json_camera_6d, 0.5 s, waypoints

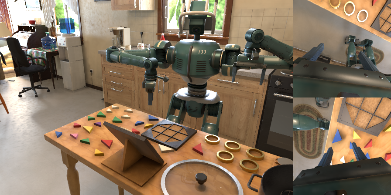R 24 18 1229, 1 93 36, -11 36 -93, 60. L 479 -80 1049, 1 93 36, -89 -16 43, 110. Base. Camera 590, -1 -93 -36
{"right": {"position": [0.024, 0.018, 1.229], "rotation": [0.994, 0.032, -0.103, -0.107, 0.361, -0.927], "gripper": 0.060}, "left": {"position": [0.479, -0.080, 1.049], "rotation": [-0.464, 0.323, -0.825, -0.886, -0.162, 0.435], "gripper": 0.110}, "base": [0.000, 0.000, 0.000]}

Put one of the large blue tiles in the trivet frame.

{"right": {"position": [0.026, 0.068, 1.266], "rotation": [0.747, 0.236, -0.622, -0.665, 0.276, -0.694], "gripper": 0.060}, "left": {"position": [0.479, -0.080, 1.049], "rotation": [-0.464, 0.323, -0.825, -0.886, -0.162, 0.435], "gripper": 0.110}, "base": [0.000, 0.000, 0.000]}
